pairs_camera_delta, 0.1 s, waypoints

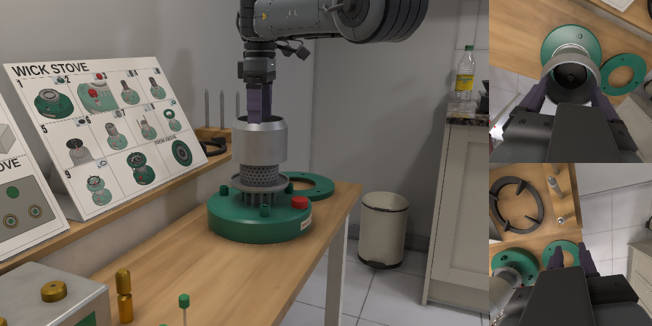R 35 -214 1266, -12 94 33, 44 -24 87, 32. L 33 -103 913, 0 96 27, 27 -26 93, 83. Base. Camera 400, 0 -96 -27

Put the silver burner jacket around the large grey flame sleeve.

R: position x=+0 y=-1 z=+0 rotation rx=+0.1 ry=+0.0 rz=+0.1 | L: position x=+0 y=+21 z=+6 rotation rx=+0.4 ry=+0.1 rz=+0.1 grip=+11 | base forward=+0 left=+0 turn_left=+0.0
